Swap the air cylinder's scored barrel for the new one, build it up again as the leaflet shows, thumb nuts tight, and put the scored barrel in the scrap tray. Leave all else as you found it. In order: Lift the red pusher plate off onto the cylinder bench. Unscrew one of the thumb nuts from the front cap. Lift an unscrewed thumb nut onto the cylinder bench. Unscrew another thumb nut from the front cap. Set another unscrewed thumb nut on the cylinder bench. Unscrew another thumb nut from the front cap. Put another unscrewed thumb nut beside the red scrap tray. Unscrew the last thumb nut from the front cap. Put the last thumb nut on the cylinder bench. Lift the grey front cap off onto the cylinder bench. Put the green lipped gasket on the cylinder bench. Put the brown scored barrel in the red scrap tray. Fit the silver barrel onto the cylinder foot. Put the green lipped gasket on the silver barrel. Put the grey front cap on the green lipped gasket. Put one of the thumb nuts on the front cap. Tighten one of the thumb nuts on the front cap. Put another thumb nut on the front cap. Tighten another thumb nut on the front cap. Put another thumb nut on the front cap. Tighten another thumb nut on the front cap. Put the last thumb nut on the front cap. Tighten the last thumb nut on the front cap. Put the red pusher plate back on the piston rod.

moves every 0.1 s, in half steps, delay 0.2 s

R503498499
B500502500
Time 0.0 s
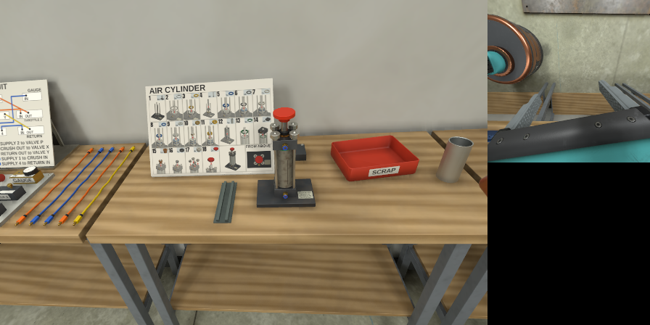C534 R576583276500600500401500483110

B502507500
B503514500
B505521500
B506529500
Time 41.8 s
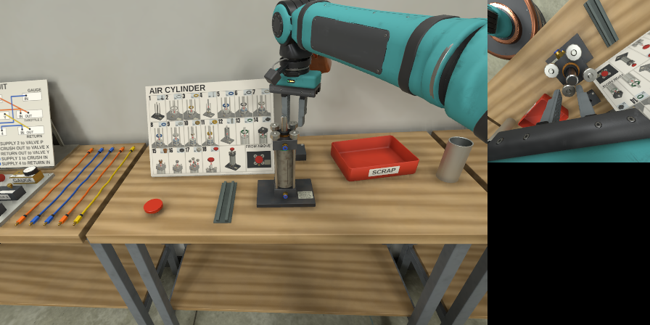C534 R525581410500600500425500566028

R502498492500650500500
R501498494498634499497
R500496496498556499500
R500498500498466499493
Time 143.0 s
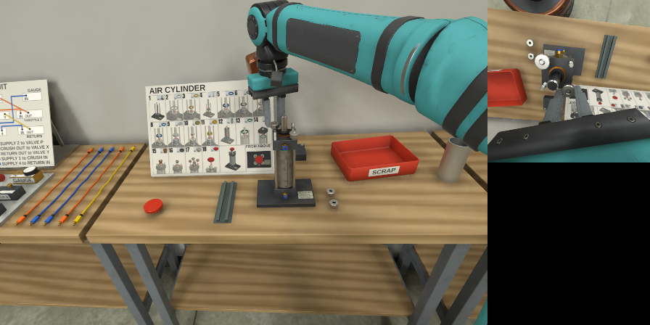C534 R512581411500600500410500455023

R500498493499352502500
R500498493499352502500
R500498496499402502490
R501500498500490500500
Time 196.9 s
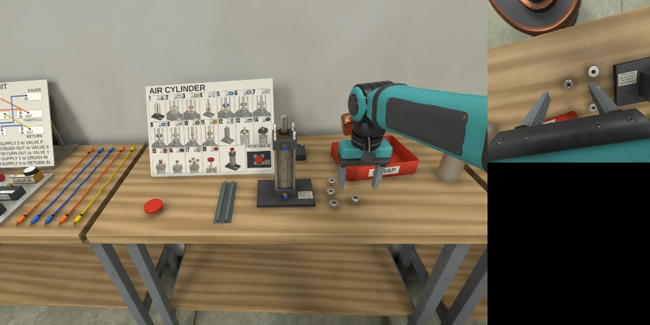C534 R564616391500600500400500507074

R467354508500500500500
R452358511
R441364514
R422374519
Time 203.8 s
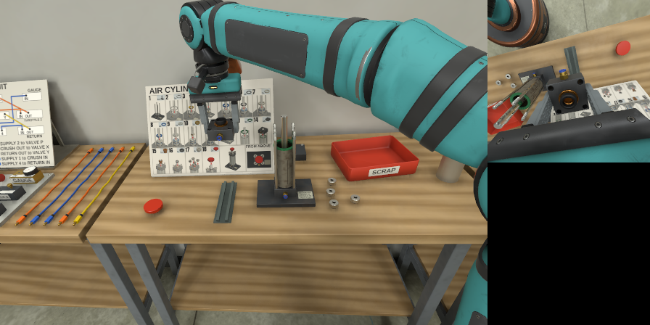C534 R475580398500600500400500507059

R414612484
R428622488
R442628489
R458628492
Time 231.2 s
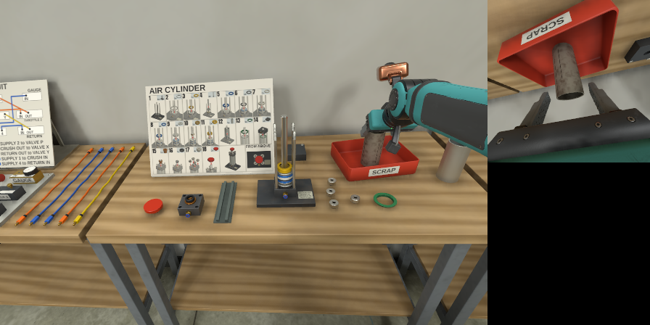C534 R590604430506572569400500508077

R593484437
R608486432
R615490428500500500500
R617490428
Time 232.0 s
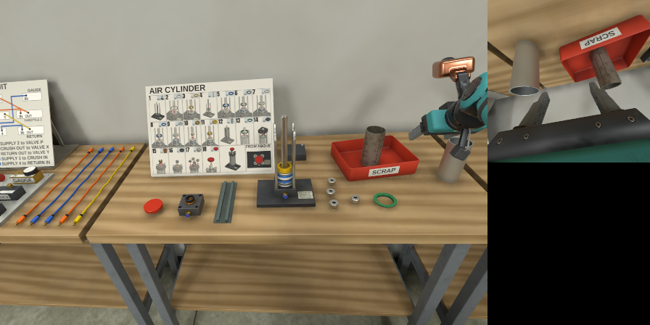C534 R620600410505572569400499507077

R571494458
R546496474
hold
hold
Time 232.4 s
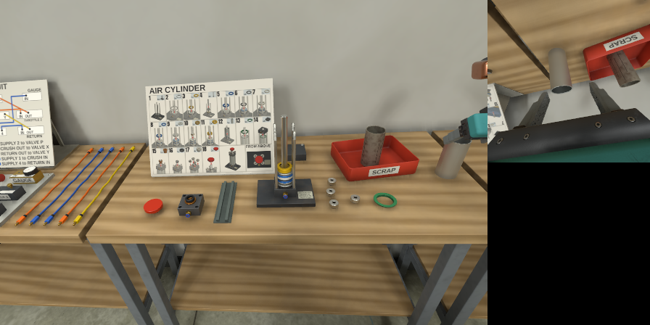C534 R634599402505572569400500507077

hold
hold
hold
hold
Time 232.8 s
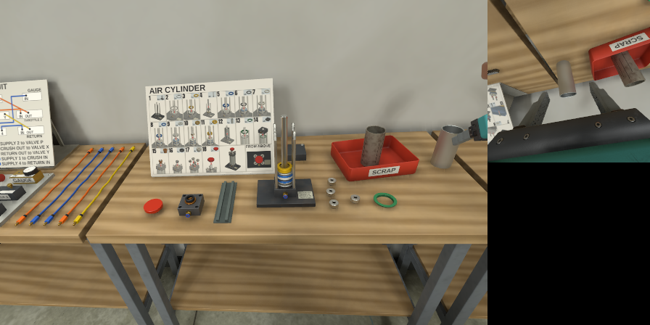C534 R636599401505572569400500507077

hold
R506492517
R515486541
R525488575
R531500597
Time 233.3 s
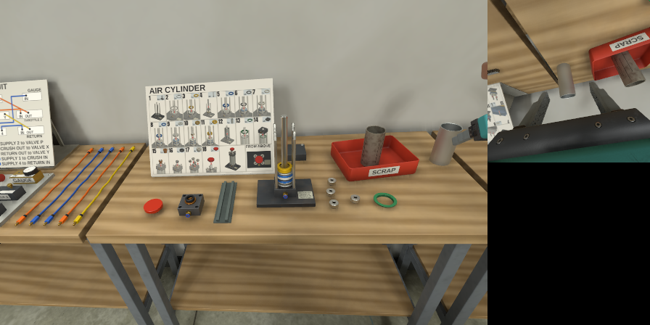C534 R636599402505572569400500507077

R527520604502500501500
R520538596
R512550577
R506550564
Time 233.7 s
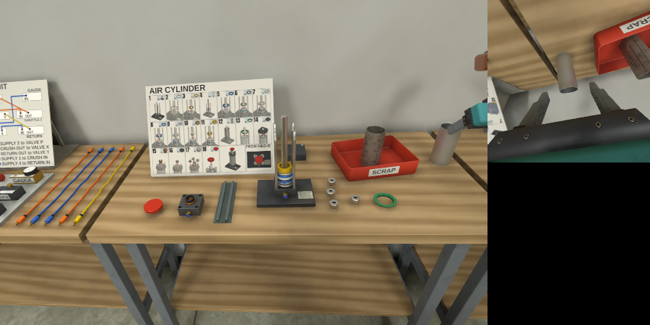C534 R641600417505572569400500508077

R503548550
R502540540
R501526526
R499512513
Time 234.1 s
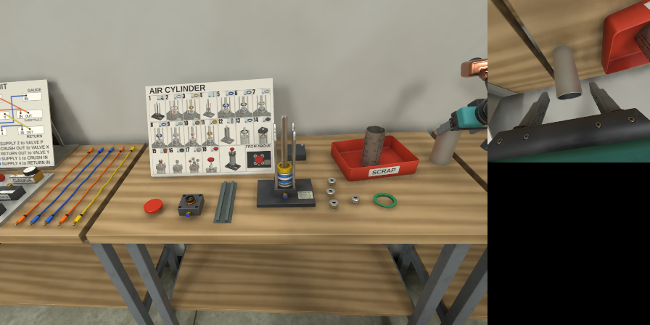C534 R642608428505572569400500508077

hold
R498498499500500500497
hold
R499498497500500500497
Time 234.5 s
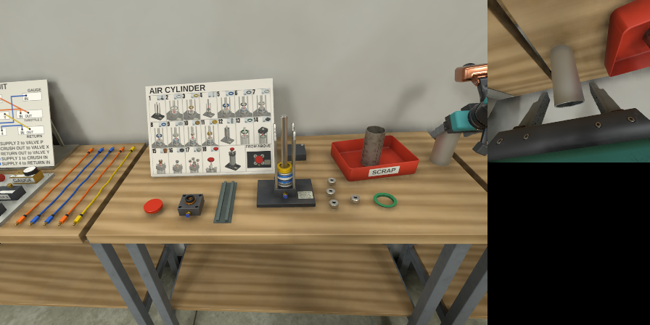C534 R642611431505572569400500508077

hold
R499498497500500500497
hold
R498496499500500500497
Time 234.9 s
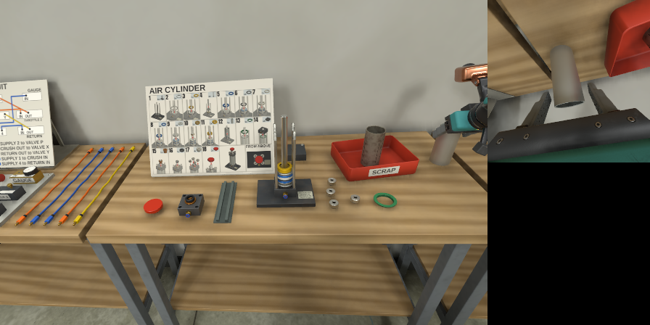C534 R642611431505572569400500507068

hold
R498496499501500498497
hold
R498498496500500500497
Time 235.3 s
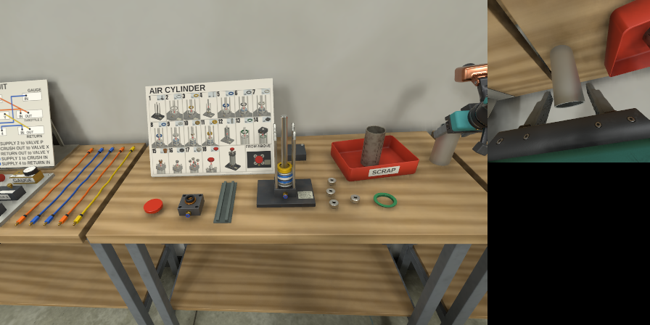C534 R642611431505572569400499507062

hold
R499498497500500500497
hold
R499496497500500500497
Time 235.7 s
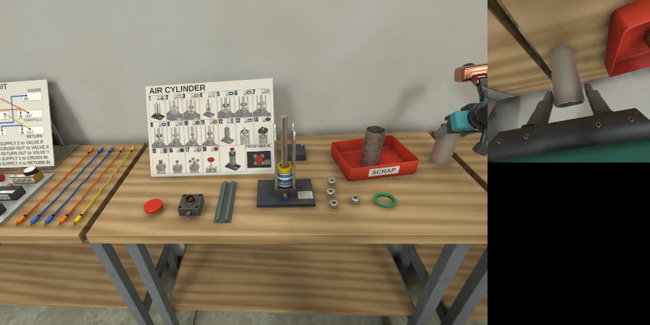C534 R642611431505572569400500508056

hold
hold
hold
hold
hold
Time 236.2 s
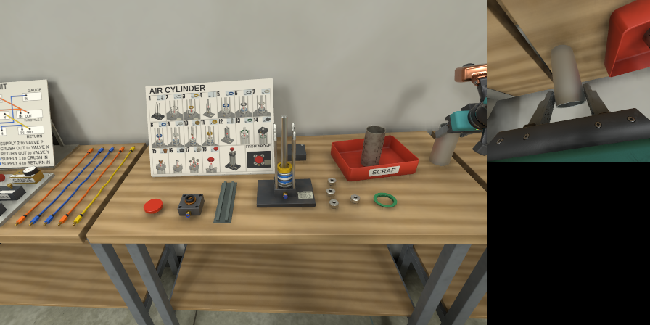C534 R642611431505572569400500508055

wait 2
R497474498
R495452497
R487438495
R473440491
R445440486
R414436479
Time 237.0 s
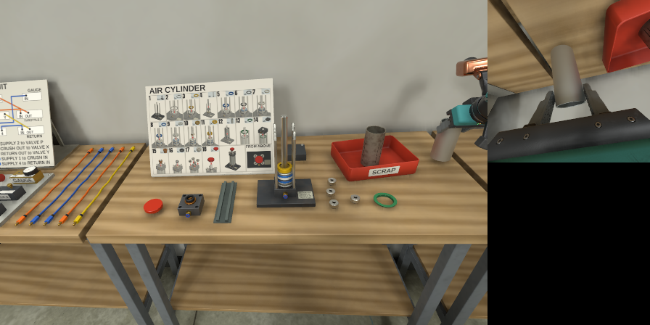C534 R641605431505572569400500508055

R388432473
R376430470
R370430469
R367428470
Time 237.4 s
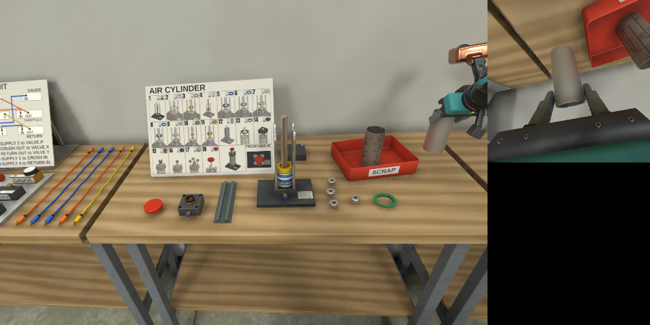C534 R628595428505572569400500508054

R365430469
R365430469
R365430469
R365430469
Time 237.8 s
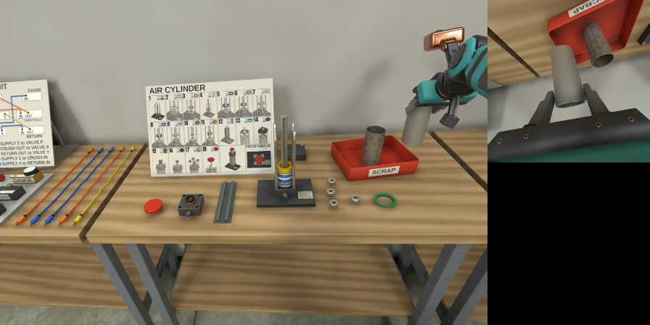C534 R607584423506572569400500508054

R365430469
R365432469
R365432469
R364432470
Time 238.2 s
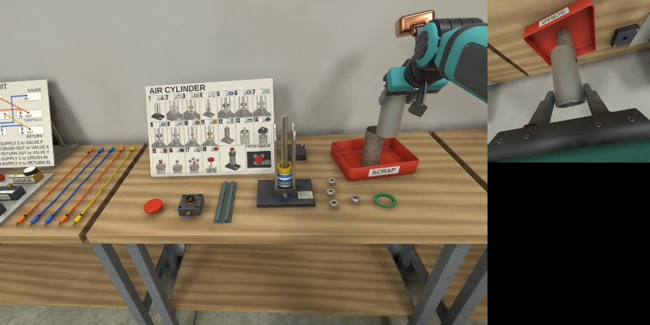C534 R586573419506572569400500508054

R364434470
R362432469
R363432468
R363432468
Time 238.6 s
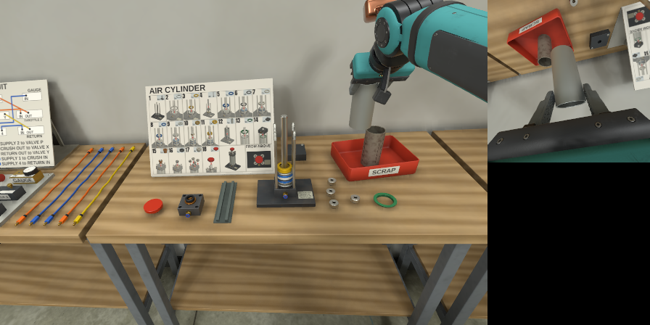C534 R564563414506572569400500508054

R364434470
R364436470
R366436472
R371438470
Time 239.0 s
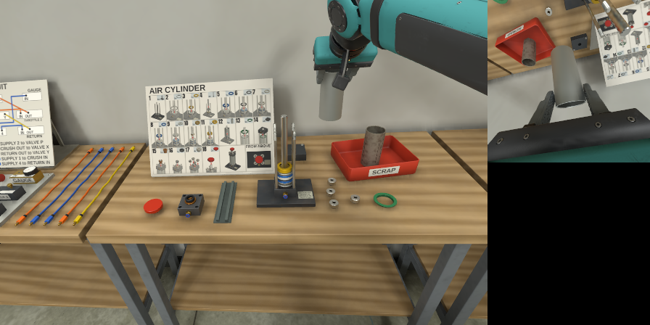C534 R542552410506572569400500508054

R390448477
R414458479
R447474487
hold
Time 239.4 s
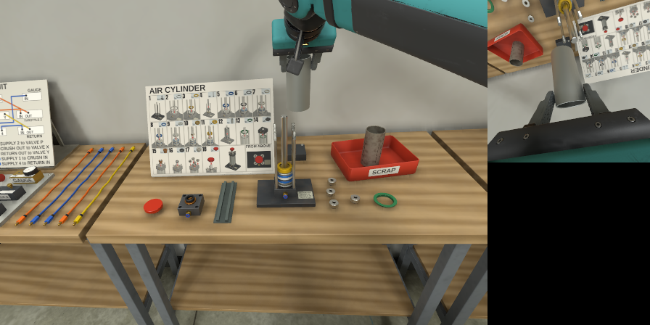C534 R523543406506572569400500508054

hold
hold
hold
hold
